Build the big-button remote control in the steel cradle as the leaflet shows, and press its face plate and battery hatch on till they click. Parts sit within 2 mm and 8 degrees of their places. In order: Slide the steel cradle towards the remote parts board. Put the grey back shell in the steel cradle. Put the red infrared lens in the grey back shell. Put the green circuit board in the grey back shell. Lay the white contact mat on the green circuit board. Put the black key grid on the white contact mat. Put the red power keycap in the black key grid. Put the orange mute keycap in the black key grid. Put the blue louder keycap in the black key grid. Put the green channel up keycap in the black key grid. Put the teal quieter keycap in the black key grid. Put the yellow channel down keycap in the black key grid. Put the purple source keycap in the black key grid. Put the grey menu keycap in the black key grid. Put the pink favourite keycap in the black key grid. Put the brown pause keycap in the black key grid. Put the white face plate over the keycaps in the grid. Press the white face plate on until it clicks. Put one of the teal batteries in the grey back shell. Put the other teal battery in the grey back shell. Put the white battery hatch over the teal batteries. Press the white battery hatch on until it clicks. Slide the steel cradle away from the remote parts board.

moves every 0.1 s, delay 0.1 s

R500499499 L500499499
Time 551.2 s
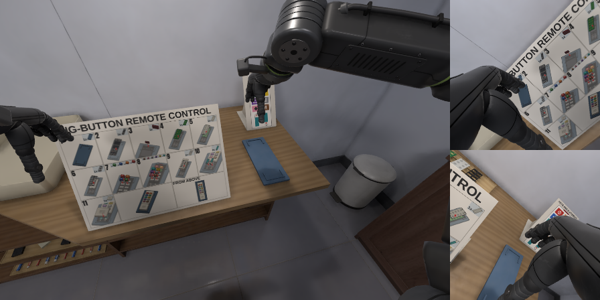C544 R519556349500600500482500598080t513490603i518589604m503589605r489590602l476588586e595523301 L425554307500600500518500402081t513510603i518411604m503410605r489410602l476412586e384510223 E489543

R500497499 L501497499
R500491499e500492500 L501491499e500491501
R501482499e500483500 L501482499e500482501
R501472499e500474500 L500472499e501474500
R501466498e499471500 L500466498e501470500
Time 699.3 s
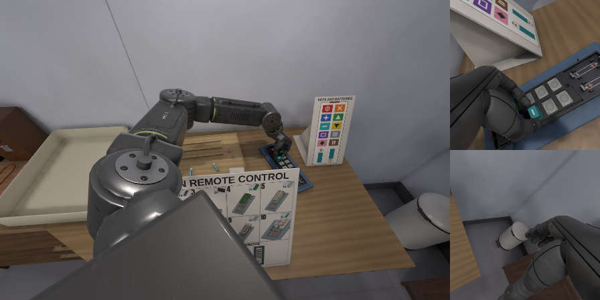C550 R615554268500600500580500560080t513490603i518589604m503589605r489590602l476588586e605521178 L556639363491595472410480462013t513479604i513444605m506463556r492466550l482466545e468572350 E553549

L499497499i500499500m500500502l501501503
L499489499m500500502
L496480498501500500500m500500502
L481477494502501500500l500500501
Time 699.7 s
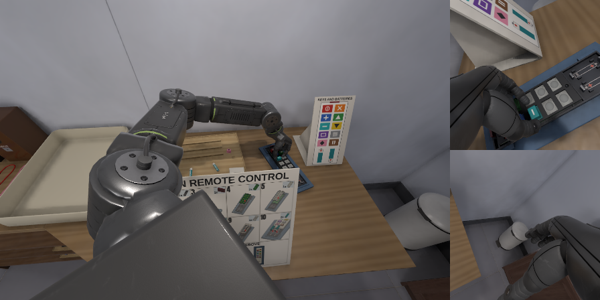C550 R615554268500600500580500560080t513490603i518589604m503589605r489590602l476588586e605521178 L556638363491595471410480462014t513480604i513441605m505464560r492467555l482467549e468572350 E553549

L462480489503503499500l500500501
L444488483504504499500
L432495480505506498500r500500501
L427499478505506498500
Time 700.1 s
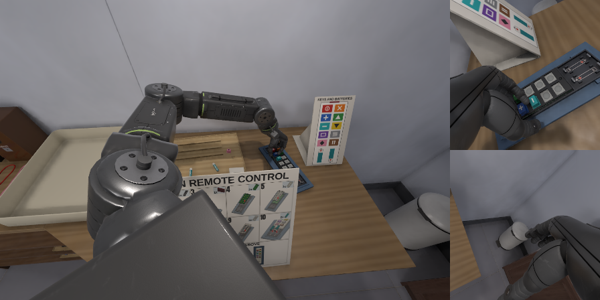C550 R615554268500600500580500560080t513490603i518589604m503589605r489590602l476588586e605521178 L545632360492597475409483463015t512480604i513441605m505464562r492467555l482467550e453566349 E553549

L425501477505506498500
L425502477505506498500
L424502477505506498500
L424502477505506498500
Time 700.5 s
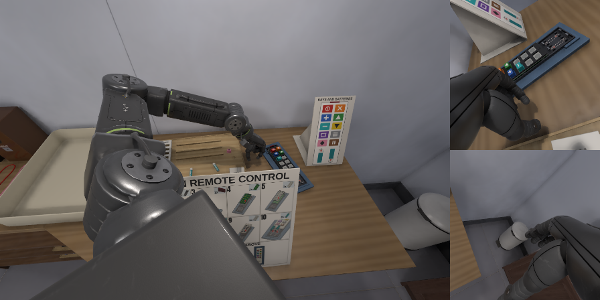C550 R615554268500600500580500560080t513490603i518589604m503589605r489590602l476588586e605521178 L525632355493598481406487467015t512480604i513441605m505464562r492467556l482467550e438559345 E553549

L424501477505507498500e454458466
L424502476505507498500e458458463
L424502476505506498500e463458461
L424502476504506498500e468459460
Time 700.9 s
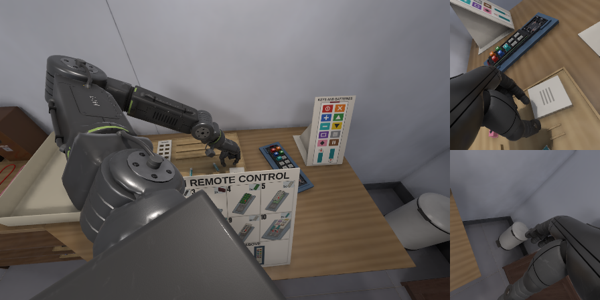C550 R615554268500600500580500560080t513490603i518589604m503589605r489590602l476588586e606521179 L502633349494599488404491473015t512480604i513441605m505464562r492467556l482467550e422546335 E553549

L423502478505506498500e467467454
L422501479505505498500e459486439
L423502480506505498500
L426502478505505497500
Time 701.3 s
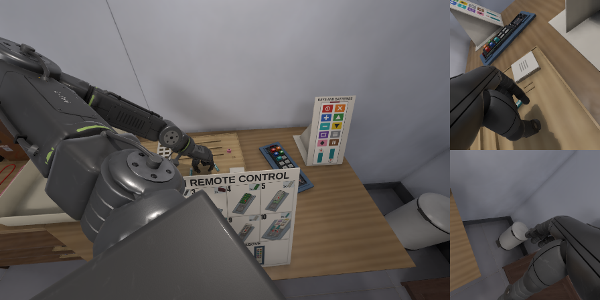C550 R615554268500600500580500560080t513490603i518589604m503589605r489590602l476588586e606521179 L479634342496600493402494479015t512480604i513441605m505464562r492467556l482467550e411535321 E553549

L432504477504506496500
L446508480503505496500
L462511484
L478509491501502498500
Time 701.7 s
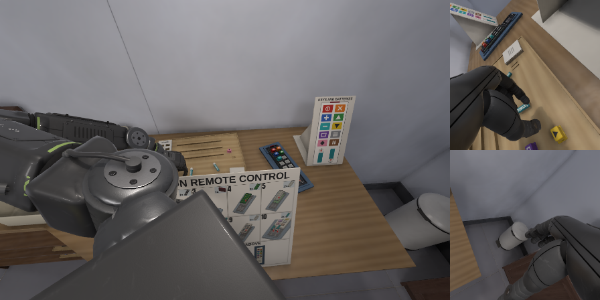C549 R615554268500600500580500560080t513490603i518589604m503589605r489590602l476588586e606521179 L457634337499600499401499484015t512480604i513441605m505464562r492467556l482467550e399541295 E553549

L489506495
hold
hold
hold
